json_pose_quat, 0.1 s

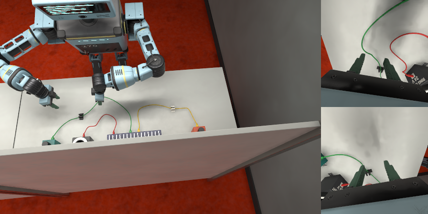R 445 -255 111, 1 20 -98, -100 0 -1, 54. L 441 -2 107, -1 -19 -98, 100 0 -1, 54. Base. Camera 1052 272 1341, -39 6 -92, 10 100 3
{"right": {"position": [0.445, -0.255, 0.111], "rotation": [0.072, -0.705, 0.702, 0.067], "gripper": 0.054}, "left": {"position": [0.441, -0.002, 0.107], "rotation": [0.064, 0.705, 0.703, -0.071], "gripper": 0.054}, "base": [0.000, 0.000, 0.000]}

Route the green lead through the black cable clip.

{"done": true}
